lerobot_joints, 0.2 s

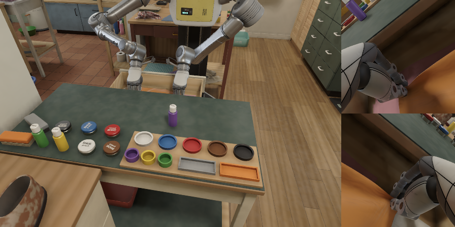R joints 32 59 -47 111 -152 63 -119, 575 -251 717, 7 2 -100, 100 -1 7, 0, tips 18 44 132, 24 59 134, 7 60 135, -12 56 132. L joints 89 21 -123 107 27 -67 137, 580 -42 719, 8 -1 -100, -100 2 -8, 0, tips 17 -40 136, 25 -53 135, 6 -53 137, -11 -51 132. Torso joints 653. Base. Camera 1506 62 1376, -77 -11 -63, -15 99 0
{"right_j1.pos": 32.1, "right_j2.pos": 58.9, "right_j3.pos": -46.9, "right_j4.pos": 111.2, "right_j5.pos": -151.7, "right_j6.pos": 62.5, "right_j7.pos": -119.5, "right_grip.pos": 0, "right_thumb_x.pos": 17.6, "right_thumb_y.pos": 43.6, "right_thumb_z.pos": 132.2, "right_index_x.pos": 24.1, "right_index_y.pos": 59.4, "right_index_z.pos": 134.1, "right_middle_x.pos": 6.8, "right_middle_y.pos": 59.7, "right_middle_z.pos": 134.6, "right_ring_x.pos": -11.7, "right_ring_y.pos": 55.8, "right_ring_z.pos": 131.5, "left_j1.pos": 88.7, "left_j2.pos": 21.0, "left_j3.pos": -123.3, "left_j4.pos": 107.3, "left_j5.pos": 27.2, "left_j6.pos": -66.6, "left_j7.pos": 137.5, "left_grip.pos": 0, "left_thumb_x.pos": 16.7, "left_thumb_y.pos": -40.2, "left_thumb_z.pos": 135.6, "left_index_x.pos": 25.2, "left_index_y.pos": -52.9, "left_index_z.pos": 135.3, "left_middle_x.pos": 6.0, "left_middle_y.pos": -52.7, "left_middle_z.pos": 136.7, "left_ring_x.pos": -11.2, "left_ring_y.pos": -51.4, "left_ring_z.pos": 131.5, "t1.pos": 652.8, "forward.pos": 0.0, "left.pos": 0.0, "turn_left.pos": 0.0}

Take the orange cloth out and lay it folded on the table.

{"right_j1.pos": 31.8, "right_j2.pos": 59.6, "right_j3.pos": -45.6, "right_j4.pos": 112.1, "right_j5.pos": -151.2, "right_j6.pos": 62.3, "right_j7.pos": -119.5, "right_grip.pos": 0, "right_thumb_x.pos": 17.6, "right_thumb_y.pos": 48.6, "right_thumb_z.pos": 130.9, "right_index_x.pos": 24.1, "right_index_y.pos": 57.0, "right_index_z.pos": 133.1, "right_middle_x.pos": 6.7, "right_middle_y.pos": 57.3, "right_middle_z.pos": 133.6, "right_ring_x.pos": -11.7, "right_ring_y.pos": 55.7, "right_ring_z.pos": 131.5, "left_j1.pos": 89.1, "left_j2.pos": 22.0, "left_j3.pos": -122.8, "left_j4.pos": 108.4, "left_j5.pos": 26.5, "left_j6.pos": -66.9, "left_j7.pos": 137.9, "left_grip.pos": 0, "left_thumb_x.pos": 18.7, "left_thumb_y.pos": -56.1, "left_thumb_z.pos": 130.6, "left_index_x.pos": 22.9, "left_index_y.pos": -44.9, "left_index_z.pos": 132.7, "left_middle_x.pos": 5.8, "left_middle_y.pos": -47.2, "left_middle_z.pos": 133.9, "left_ring_x.pos": -11.2, "left_ring_y.pos": -52.0, "left_ring_z.pos": 131.5, "t1.pos": 651.1, "forward.pos": 0.1, "left.pos": 0.1, "turn_left.pos": 0.0}
